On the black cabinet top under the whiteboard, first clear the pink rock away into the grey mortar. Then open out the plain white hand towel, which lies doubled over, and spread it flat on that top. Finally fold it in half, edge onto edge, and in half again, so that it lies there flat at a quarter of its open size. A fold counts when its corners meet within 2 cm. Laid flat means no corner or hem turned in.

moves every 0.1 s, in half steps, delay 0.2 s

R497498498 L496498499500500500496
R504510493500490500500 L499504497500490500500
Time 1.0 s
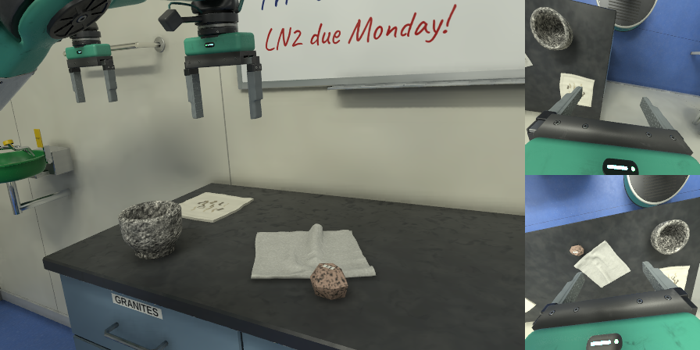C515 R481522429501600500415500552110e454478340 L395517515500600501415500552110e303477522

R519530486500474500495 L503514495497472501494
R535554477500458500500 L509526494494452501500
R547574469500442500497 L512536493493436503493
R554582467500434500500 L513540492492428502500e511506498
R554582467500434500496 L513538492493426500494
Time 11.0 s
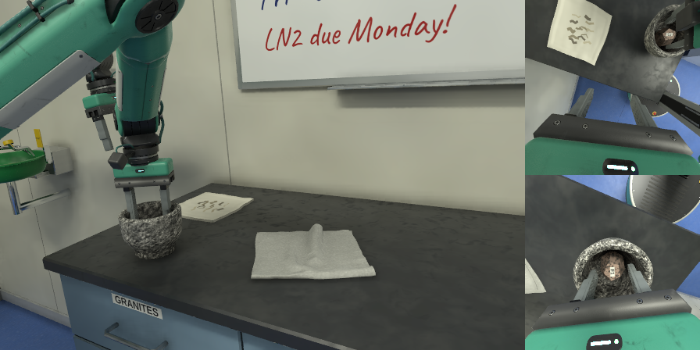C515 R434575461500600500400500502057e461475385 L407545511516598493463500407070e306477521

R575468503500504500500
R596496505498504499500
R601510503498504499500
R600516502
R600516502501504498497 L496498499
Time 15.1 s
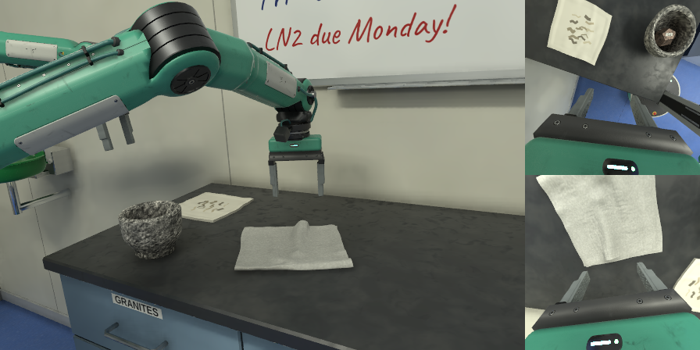C515 R512573478500600500401500516090e468494399 L407545511516598493463500407070e306477521

R501522488500500500486 L579512479489498473500
R501524488 L589514476490498469500e540540501
R501524488500500500490 L589512476490496469500
R501524488 L587512475489496471500
R500526490 L583516477490496472500
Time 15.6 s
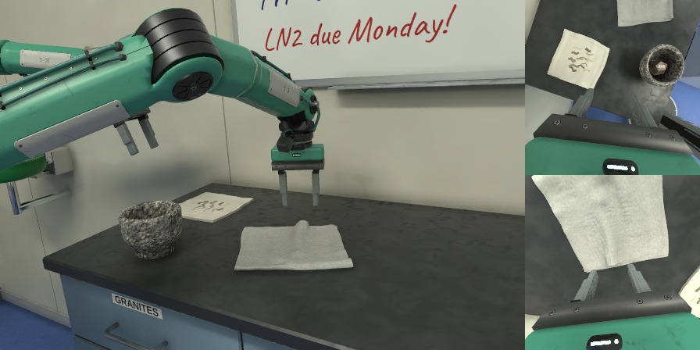C515 R513579476500600500401500516057e469497398 L425549506535592486464500407070e314485522

R499532494 L577518479493498478500
R497536498 L568520481494498484500
R498530499 L554518484496496488500
R497520498 L537512489498498489500
R496508499 L517504492
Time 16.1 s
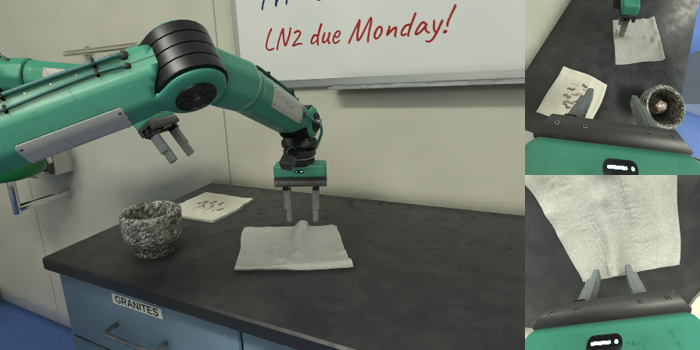C515 R514587474500600500401500516047e470501398 L446553501554582480467499406070e326497520

hold
L497496501
R497496498500500500460
R497498498500500500460
R498498499501500498460
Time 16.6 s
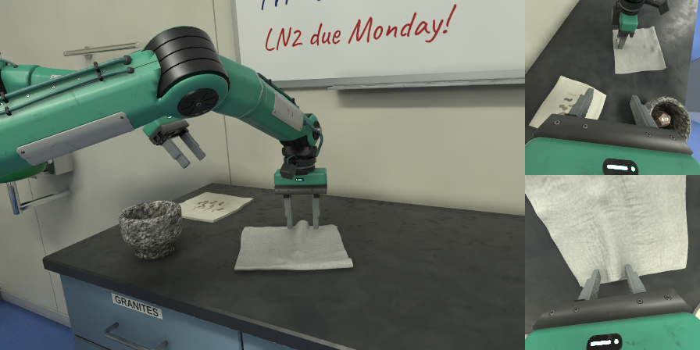C515 R514591475500600500401500516047e470502399 L454556499559578480468500405070e329500518

L497498498
hold
hold
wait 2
R498480496 L511510491499498497500
R500462493 L528524480499498494500
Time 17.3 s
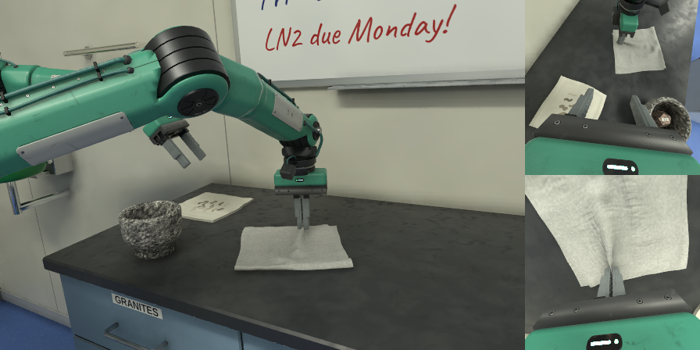C515 R514591474500600500401500516003e470502398 L454556499559578480468500405070e329500518

R506442485 L543540469497500493500
R512432479 L556550463497500491500
R518428473 L561556459498500489500
R520432470 L561556459496500488500
R517448475 L560554461496500488500
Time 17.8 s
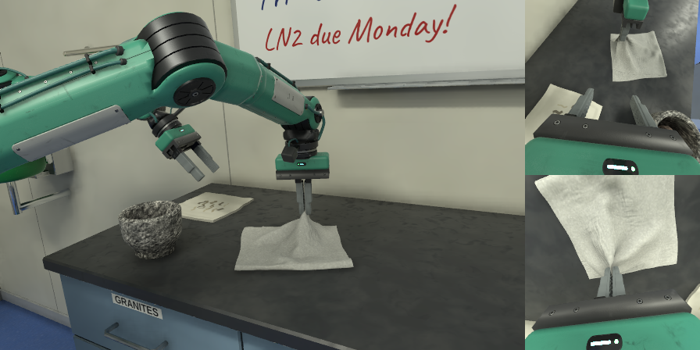C515 R515582472501600501401500516003e470497394 L462563494562576479468500405070e338508514

R511464483 L558552464497498491500
R504480491 L546540471498498492500
R501492496 L530526477498500492500
L512512489
hold
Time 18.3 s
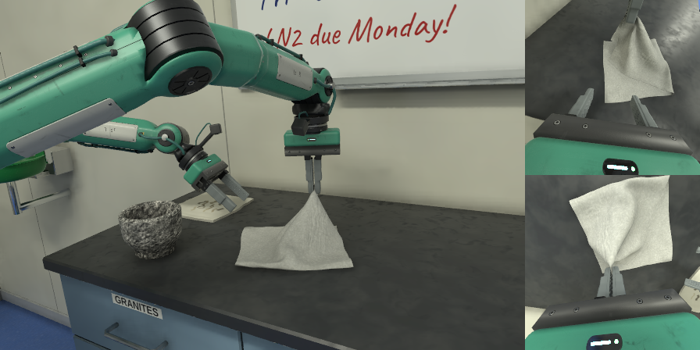C515 R521568466500600500401500516003e469494389 L481579483569568477468500405070e350525501

hold
R496498499
hold
hold
L497514508500506500464
L495530514500510500460
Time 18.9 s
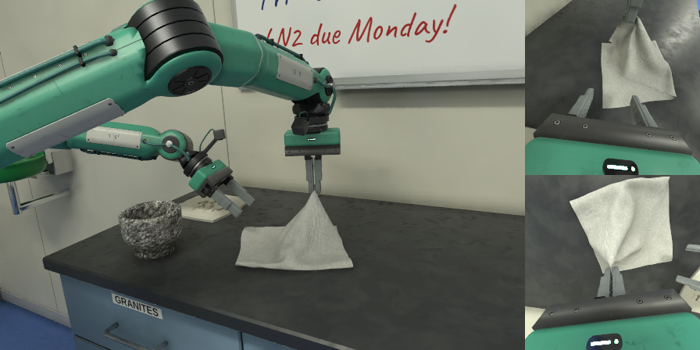C515 R521568466500600500401500516003e469494389 L483581482570567476468500405070e352528500

L495536511500510500462
L496532507
R497496498 L496530502
L496526499
hold
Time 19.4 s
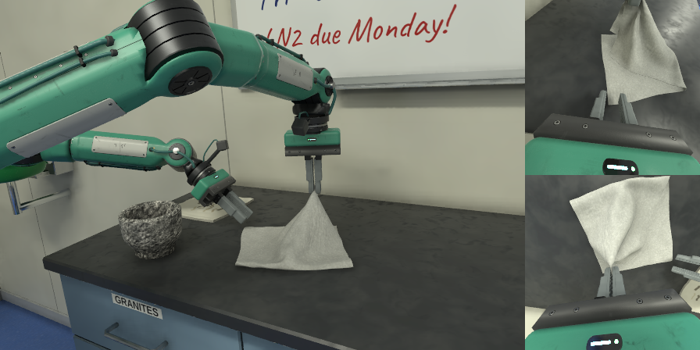C515 R521569466500600500401500516003e469494389 L483589484568567472462500408024e353536498

L496502499
hold
hold
L496500499500500500476
hold
hold
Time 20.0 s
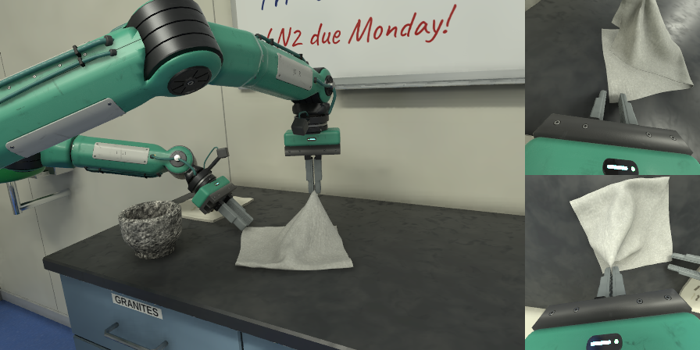C515 R521568466500600500401500516003e470494389 L483592484569567472462500408024e353539497

hold
hold
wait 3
R507506483500502500500 L494496501
R516516462500504500500 L493490503
R528526441500504500500 L495480504
